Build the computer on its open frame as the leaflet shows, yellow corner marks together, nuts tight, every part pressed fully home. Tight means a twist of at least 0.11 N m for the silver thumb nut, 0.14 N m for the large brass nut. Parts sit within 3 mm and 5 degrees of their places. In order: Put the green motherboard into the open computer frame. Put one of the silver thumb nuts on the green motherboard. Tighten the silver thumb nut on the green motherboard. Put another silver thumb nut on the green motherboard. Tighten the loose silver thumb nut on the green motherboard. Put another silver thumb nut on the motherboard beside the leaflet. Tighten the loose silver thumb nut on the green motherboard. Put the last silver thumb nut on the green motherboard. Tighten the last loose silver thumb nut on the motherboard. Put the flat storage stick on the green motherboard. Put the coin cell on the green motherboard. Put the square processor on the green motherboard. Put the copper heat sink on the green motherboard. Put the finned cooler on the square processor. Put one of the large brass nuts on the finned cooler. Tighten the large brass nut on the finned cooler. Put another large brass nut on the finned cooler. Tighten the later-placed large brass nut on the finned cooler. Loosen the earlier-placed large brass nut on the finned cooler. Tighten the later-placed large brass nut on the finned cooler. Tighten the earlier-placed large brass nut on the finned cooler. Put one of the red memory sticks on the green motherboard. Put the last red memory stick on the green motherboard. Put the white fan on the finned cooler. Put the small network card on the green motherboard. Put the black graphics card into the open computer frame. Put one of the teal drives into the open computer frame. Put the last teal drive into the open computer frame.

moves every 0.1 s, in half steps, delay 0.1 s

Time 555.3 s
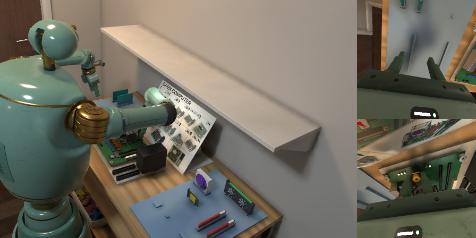C532 R478726568471594484553502415024e506654508 L412707625517598512560499420059e331664605

R499498498
hold
hold
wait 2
R495500498
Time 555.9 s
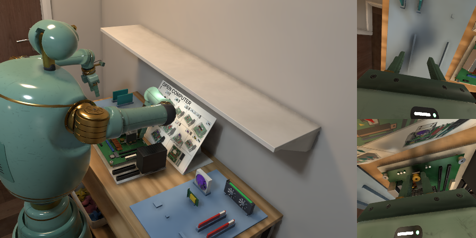C532 R478726567472594483556502417024e505655509 L412707625517598512560499420059e331664605

R491500495
R491500493
R491498495
R497498493
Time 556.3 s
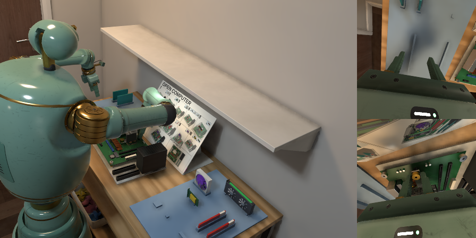C532 R476726567472594483556502417024e505655508 L412707625517598512560499420059e331664605

R504500490
R507500495
R510500498
R513498501
